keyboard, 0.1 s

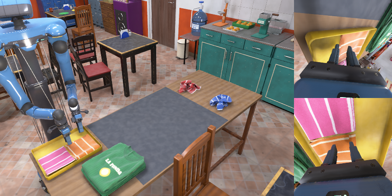R -600 1121 1139, 11 99 -13, -63 17 75, 40. L -540 1131 1261, 28 76 -60, 50 -64 -58, 26. Base. Camera 1981, -2 56 83, 100 3 0

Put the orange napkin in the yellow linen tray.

R> d2 f6 s3 i2 j2
